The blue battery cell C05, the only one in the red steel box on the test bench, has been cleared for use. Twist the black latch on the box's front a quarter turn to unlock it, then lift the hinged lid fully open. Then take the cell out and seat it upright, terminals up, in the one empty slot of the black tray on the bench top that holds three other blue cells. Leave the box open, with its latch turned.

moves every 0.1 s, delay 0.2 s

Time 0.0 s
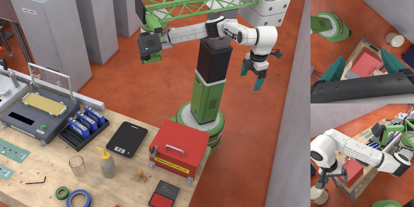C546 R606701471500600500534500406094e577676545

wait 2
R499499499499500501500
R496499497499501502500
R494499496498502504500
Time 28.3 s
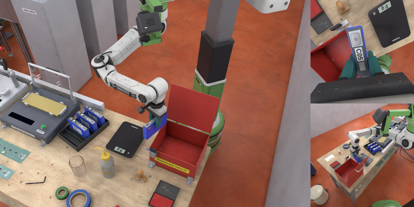C546 R494760461495600495433500574031e433709514

R444498509501520500500
R444499509501521500500
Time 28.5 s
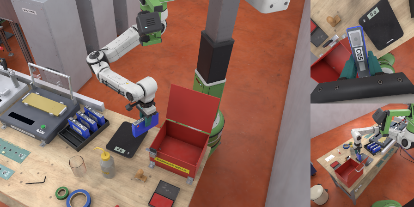C546 R482760463494600496445500583031e426709522

R444499509500521500500
R444500509500521500500e483505534
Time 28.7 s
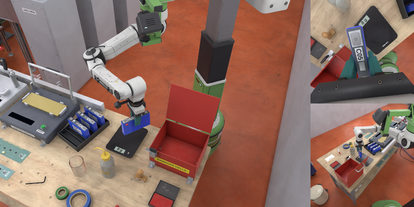C546 R470760465494600498458500591031e421709529

R444501508500521500500e486505532
R445502508500521500500
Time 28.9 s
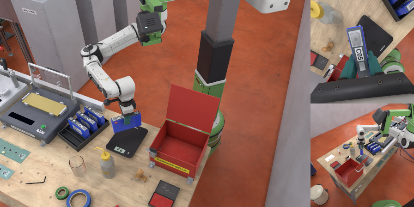C546 R458761466494600498473500596031e418710537

R444502509500521500500
R444503509500521500500
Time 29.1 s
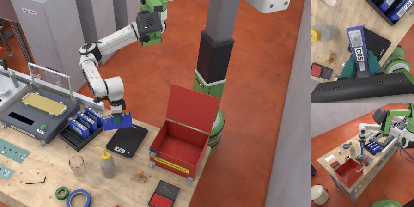C546 R446762468494600499489500599031e415711543

R445504508500522500500
R445505508500522501500
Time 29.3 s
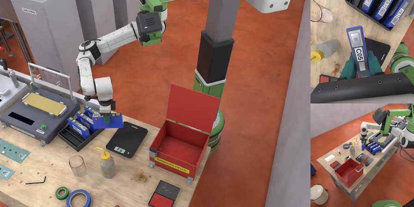C546 R434763470494600500504500600031e413711548

R445505509500522501500
R445504509500521500500
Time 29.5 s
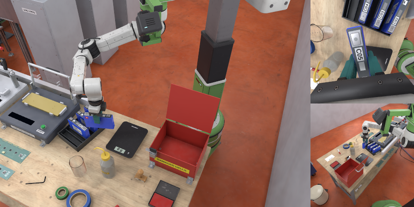C546 R422765472494600502521500598031e412711552

R446505508500521500500
R450506507499518500500
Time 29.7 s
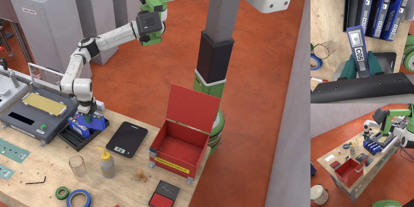C546 R410766474495600503536499593031e411711555

R455508507499515501500
R460510506500511501500
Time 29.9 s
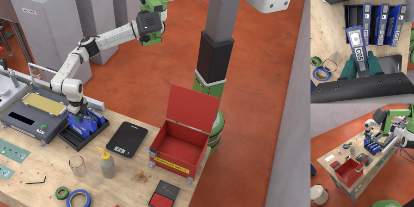C546 R399768475495600503549500587031e411711555

R466510505500508500500
R475508503500505500500
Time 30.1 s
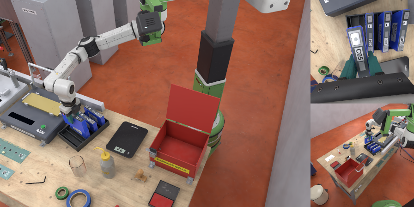C546 R390771476495600503557500582031e411711555

R484505502
R493501500500500501500
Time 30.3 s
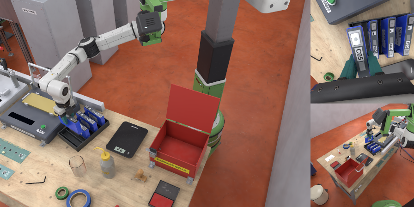C546 R384774478496600504561500580031e412712554

hold
hold
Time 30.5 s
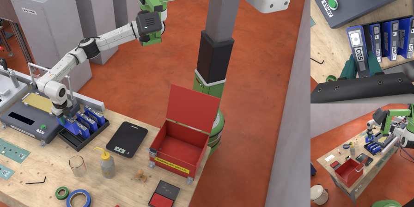C546 R382775478495600504561500579031e412712554

hold
hold
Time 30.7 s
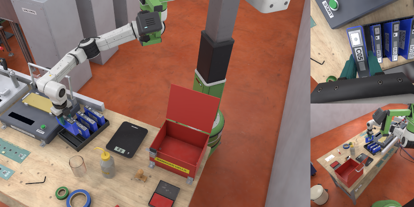C546 R382775478495600504561500580031e412712554

hold
R501496500
hold
R500496500
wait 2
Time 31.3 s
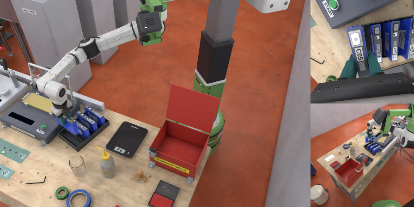C546 R382775478495600504561500580031e412712554

R501505499500501500500
R501515498
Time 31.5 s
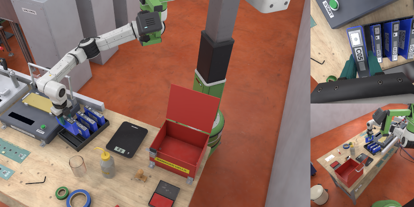C546 R382775477495600504561500580031e412712554

R501523498501501501500
R500525499
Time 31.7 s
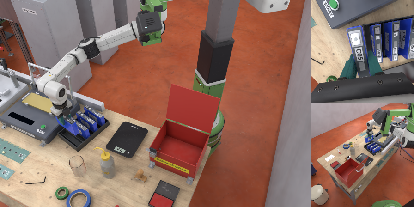C546 R382777477495600504561500579031e413713553

R501525500
R500522500
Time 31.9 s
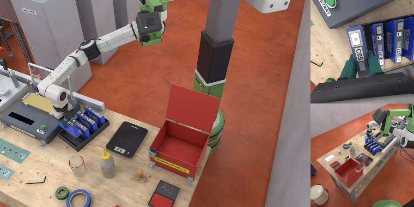C546 R382783477494600504562500579031e414716551

R501518500
R500513500
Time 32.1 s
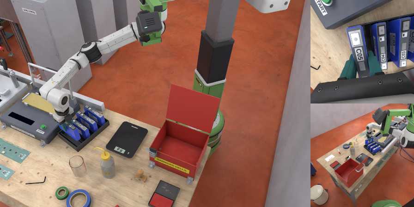C546 R382789477494600505562500579031e415718550

R500511500
R500511500
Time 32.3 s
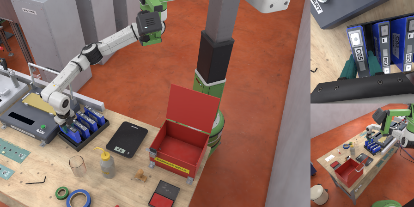C546 R382793477494600504562500579031e416720550

R501511500
R501510501
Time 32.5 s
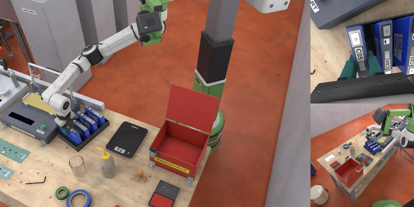C546 R382796477494600504562500579031e416721549

R500509500
R500508500
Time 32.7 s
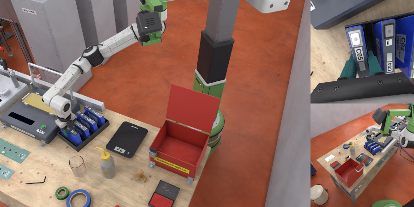C546 R382799477494600504562500579031e417723548

R500503500
hold
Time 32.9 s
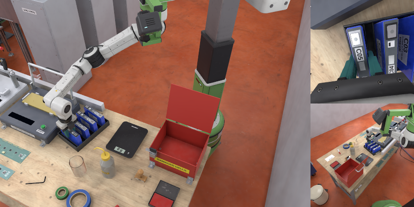C546 R382802477494600505562500579031e418724548

hold
R501502500500500500514
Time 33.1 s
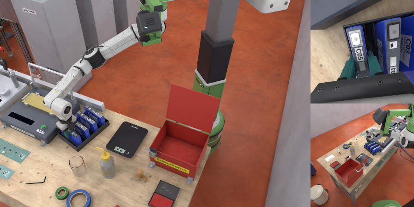C546 R382802477494600504562500579032e418724548

R501502500500500500513
hold
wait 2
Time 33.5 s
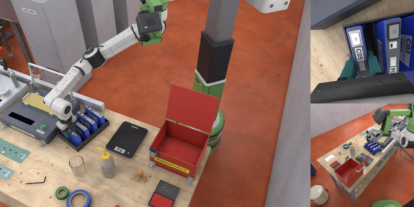C546 R382802477494600504562500579032e418724548

hold
hold
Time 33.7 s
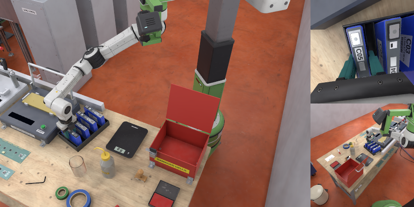C546 R382803477494600504562500579044e418724548

hold
R500493500
R501482500
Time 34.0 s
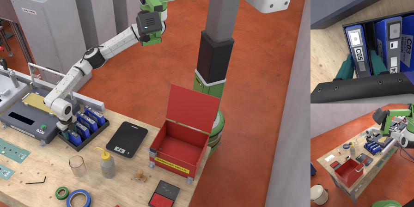C546 R382803477494600504562500579045e418724548

R501468499
R501457499e492486508
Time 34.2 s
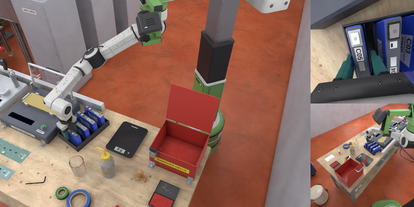C546 R382801477494600504562500579045e417722548

R502451499e491482506
R502452500
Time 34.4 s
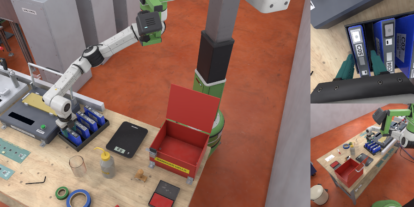C546 R383793476494600504562500579045e415719550

R501459499
R501470499
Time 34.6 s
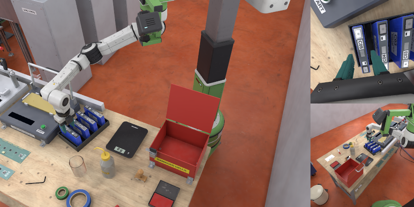C546 R383783476494600504562501579045e413715552

R501482500
R500492500
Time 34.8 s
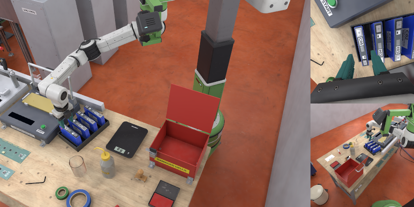C546 R383775476494600504562500579045e412711552

hold
hold
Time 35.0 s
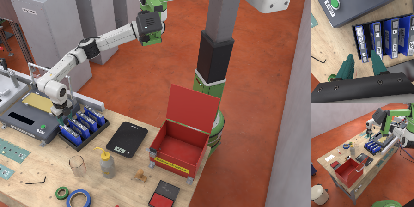C546 R383772476494600504562500579045e412710552

hold
hold
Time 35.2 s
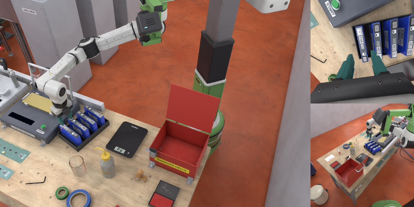C546 R383772476494600504562500579045e412710552

hold
hold
R500501500
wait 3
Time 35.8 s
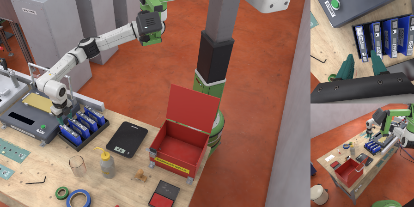C546 R383772476494600504562500579045e412711552

hold
hold
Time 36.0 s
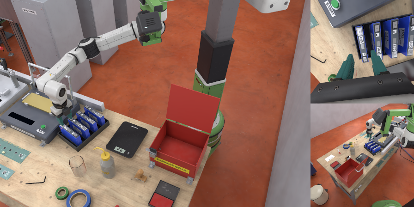C546 R383772476494600504562500579045e412711552

hold
hold
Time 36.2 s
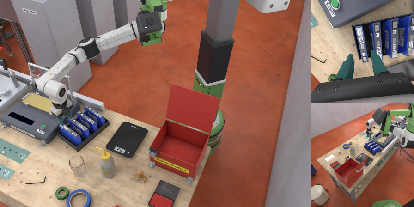C546 R383772476494600504562500579045e412711552

hold
hold
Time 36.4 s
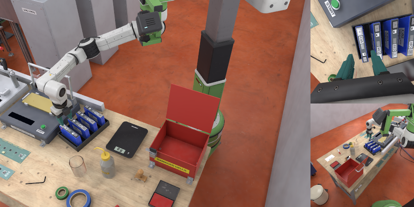C546 R383772476494600504562500579045e412711552

hold
hold
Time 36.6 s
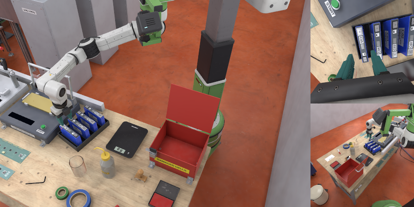C546 R383772476494600504562500579045e412711552

done
